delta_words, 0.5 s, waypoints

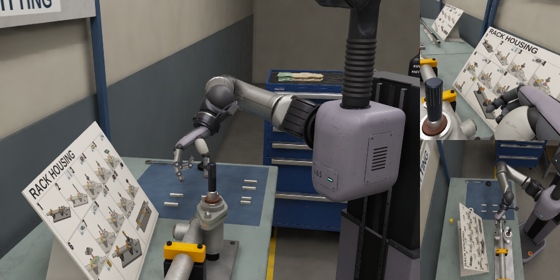R -39 385 912, 16 85 -50, -95 0 -30, 27, tips 12 12 104, 12 67 105, 6 36 62, -8 33 56. Base. Camera 572, 0 31 95, 100 1 0

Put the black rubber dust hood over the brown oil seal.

R left 58 down 5 away 92 cw 12 open 6t501496500i500504500m500501500r500500500 B500500500
